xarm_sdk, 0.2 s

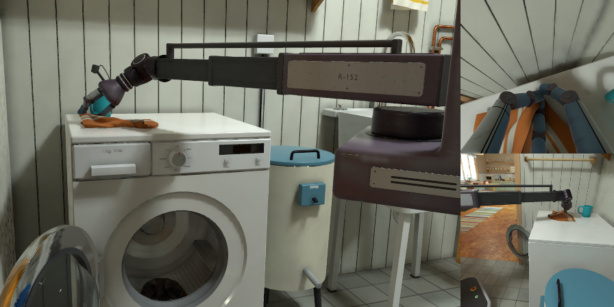R 1044 -194 888, 66 46 -59, 13 -85 -52, 4, tips 0 3 139, 11 6 148, -10 11 149. Camera -2 979 1052, 40 -90 -19, -91 -41 3
arm.set_servo_cartesian([1043.6, -194.1, 888.0, -138.8, -38.1, -19.8])
arm.set_gripper_position(24)
arm.move_thumb(0.0, 3.2, 139.2)
arm.move_index(10.5, 6.3, 148.5)
arm.move_middle(-10.1, 10.5, 149.0)

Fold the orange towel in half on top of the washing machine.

arm.set_servo_cartesian([1043.8, -193.8, 888.4, -138.8, -38.0, -19.7])
arm.set_gripper_position(3)
arm.move_thumb(0.0, 8.3, 135.4)
arm.move_index(7.4, 3.7, 146.4)
arm.move_middle(-7.0, 3.5, 146.3)
